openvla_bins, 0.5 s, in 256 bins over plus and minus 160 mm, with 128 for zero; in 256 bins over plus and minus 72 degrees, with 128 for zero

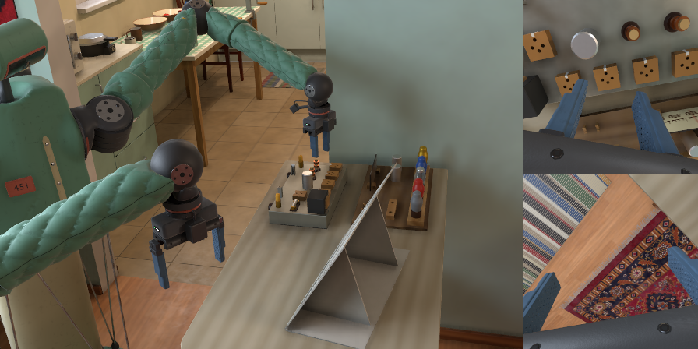R -127 170 1135, 7 89 44, 78 -33 53, 110. L 185 -76 1951, 7 89 44, 67 -38 64, 47. Base. Camera 972, -8 -89 -44

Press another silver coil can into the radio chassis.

129 128 128 128 128 128 255 236 129 160 126 106 118 115 128 128 128
